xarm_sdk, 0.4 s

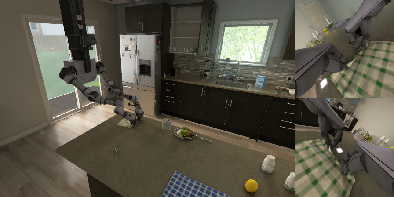R 691 -31 19, 4 20 -98, 86 49 14, 0, tips 15 40 125, 21 52 126, 5 50 125, -12 43 56, -28 40 51. L 691 59 21, 5 -20 -98, -86 49 -14, 0, tips 12 -46 124, 21 -52 126, 5 -54 127, -12 -43 56, -28 -40 51. Base. Camera 1501 -1182 852, -45 81 -37, 87 49 0
right.set_servo_cartesian([691.1, -31.0, 19.1, 172.0, -8.7, 121.0])
right.set_gripper_position(0)
right.move_thumb(14.7, 39.7, 125.4)
right.move_index(20.8, 52.3, 126.1)
right.move_middle(5.0, 50.3, 125.5)
right.move_ring(-11.8, 42.8, 55.6)
right.move_little(-27.8, 40.2, 50.5)
left.set_servo_cartesian([690.7, 58.5, 20.8, -171.7, -8.8, -120.8])
left.set_gripper_position(0)
left.move_thumb(11.9, -46.5, 123.9)
left.move_index(20.8, -52.1, 126.1)
left.move_middle(5.0, -53.7, 127.0)
left.move_ring(-11.7, -42.6, 55.8)
left.move_little(-27.8, -40.2, 50.5)
base.move(0.0, 0.0, 0.0)

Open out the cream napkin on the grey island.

right.set_servo_cartesian([691.0, -31.2, 19.1, 172.1, -8.7, 121.0])
right.set_gripper_position(55)
right.move_thumb(14.7, 30.7, 124.4)
right.move_index(21.8, 63.3, 126.1)
right.move_middle(5.0, 64.5, 125.4)
right.move_ring(-11.8, 42.8, 62.8)
right.move_little(-26.8, 38.2, 58.7)
left.set_servo_cartesian([690.7, 58.9, 20.8, -171.7, -8.8, -120.8])
left.set_gripper_position(35)
left.move_thumb(14.9, -34.5, 123.9)
left.move_index(21.8, -63.2, 126.2)
left.move_middle(5.0, -64.7, 125.1)
left.move_ring(-11.7, -39.6, 63.0)
left.move_little(-26.8, -38.2, 56.7)
